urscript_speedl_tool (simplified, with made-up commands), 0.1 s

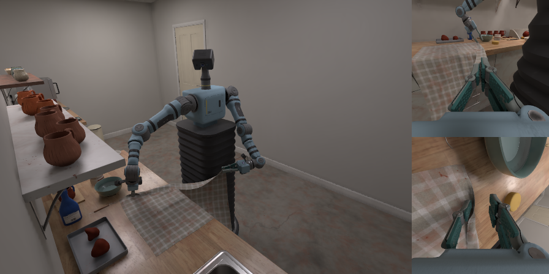R -439 733 1013, -28 82 49, -24 -56 79, 37. L 88 711 1154, -97 7 -24, -24 0 97, 2. Camera 1678, -2 39 92, 100 4 0

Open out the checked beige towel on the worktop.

right: speedl(in_tool([-0.048, 0.027, 0.009, -0.05, -0.06, -0.27]), a=5)
right: rq_move(170)
left: speedl(in_tool([0.000, 0.000, 0.000, 0.00, 0.00, 0.00]), a=5)
left: rq_move(255)
